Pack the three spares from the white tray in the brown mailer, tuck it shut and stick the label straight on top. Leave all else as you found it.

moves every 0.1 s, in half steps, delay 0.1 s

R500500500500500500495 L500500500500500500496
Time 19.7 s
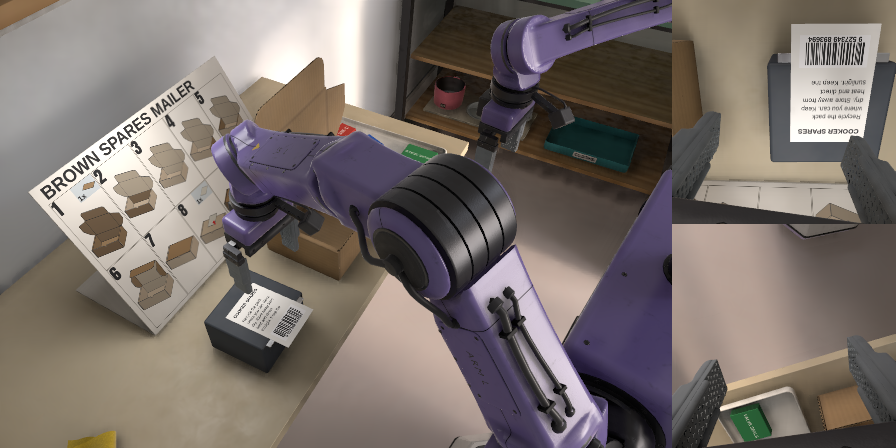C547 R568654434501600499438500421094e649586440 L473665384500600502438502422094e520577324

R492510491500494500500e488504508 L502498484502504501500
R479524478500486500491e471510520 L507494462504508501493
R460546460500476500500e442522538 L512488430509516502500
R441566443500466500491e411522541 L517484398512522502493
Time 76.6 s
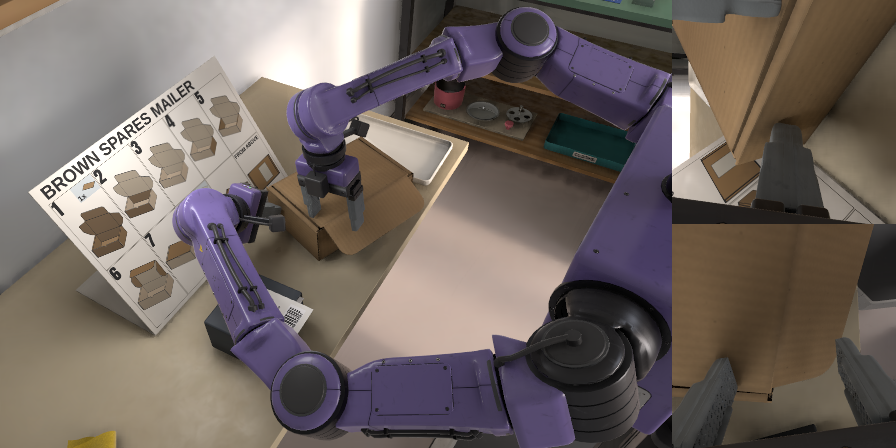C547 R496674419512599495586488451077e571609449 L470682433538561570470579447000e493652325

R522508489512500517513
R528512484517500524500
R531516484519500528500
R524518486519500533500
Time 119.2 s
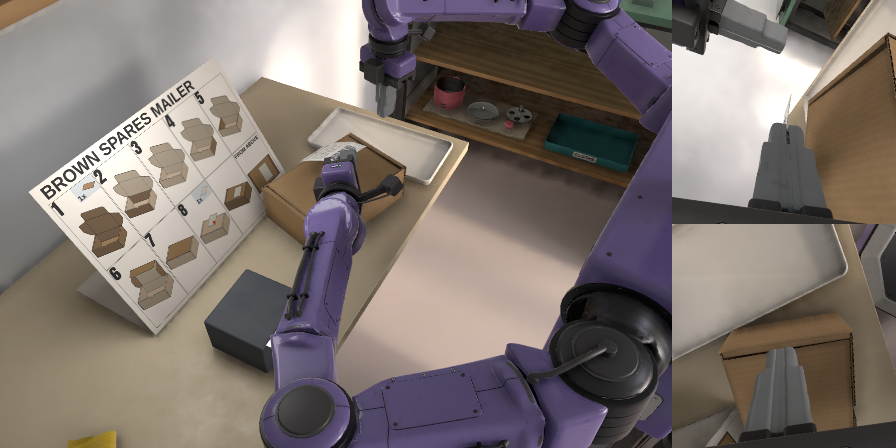C547 R520656473502600500571499430000e606612477 L505656442509516598519597482000e493634306

hold
R483502489 L497514500
R466504475e464506481 L497528500
R441508458e441508465 L498546499
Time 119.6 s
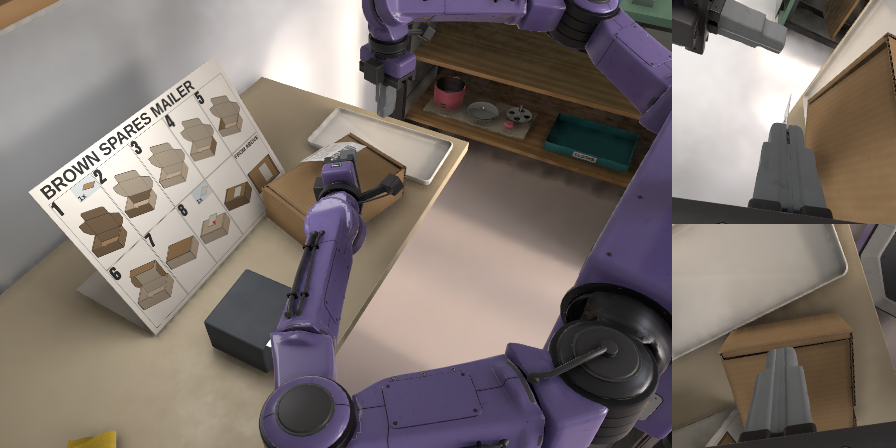C547 R520656473502600500571498430000e605612477 L505657442509517598519597482000e493634306

R424512447e425510453 L500554497
R413514439e418508440 L503556492
R410514436e411512429 L509552489
R411514435502500501500 L510544487
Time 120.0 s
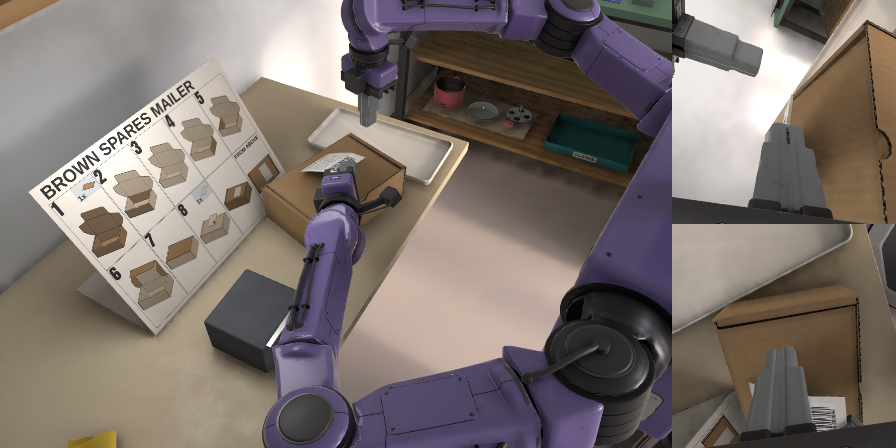C547 R510658466503600500571498430000e595613471 L505664442509517598519597482000e494640306

R415518437 L510536490
R428532446 L505524494
R446548455
R469564468
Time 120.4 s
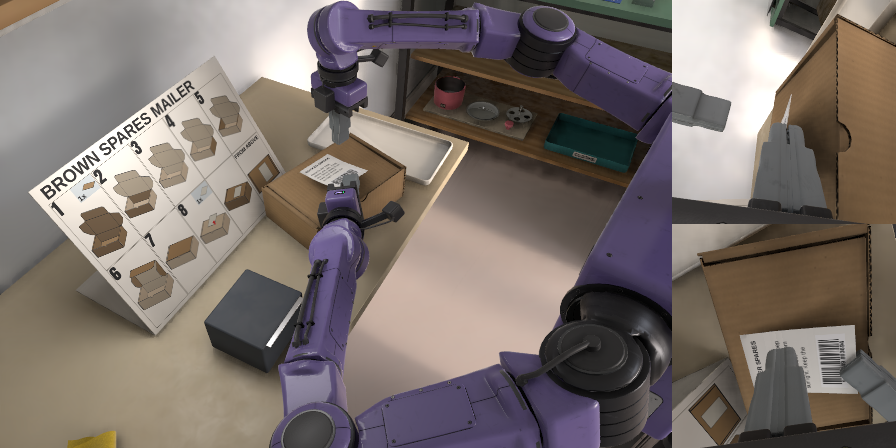C547 R497661457503600500571498430000e582615459 L506670441509517598519597482000e495646304

R488570480 L502500501500500500514
R497556490 L502500501500500500508
hold
hold
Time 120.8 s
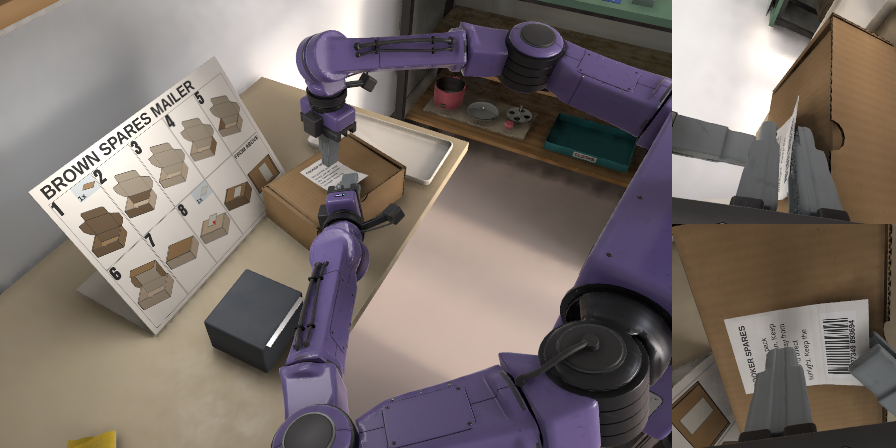C547 R493670452503600501571499430000e579619455 L506671440509517598519597482007e495647304

hold
hold
hold
R500512500
